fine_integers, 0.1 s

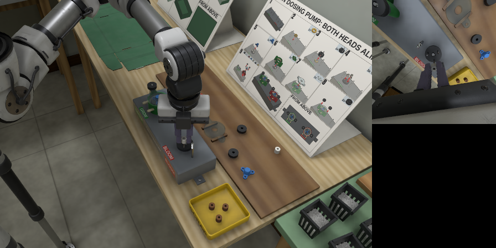R 584 -173 104, 0 0 -100, 88 -48 0, 13. Base. Camera 350 -630 706, 32 60 -73, 89 -46 0
58351,-17305,10385,-26987,-16056,9,1286,0,0,0

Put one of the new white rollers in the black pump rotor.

58308,-17169,9885,-26981,-16079,11,994,-7,1,0
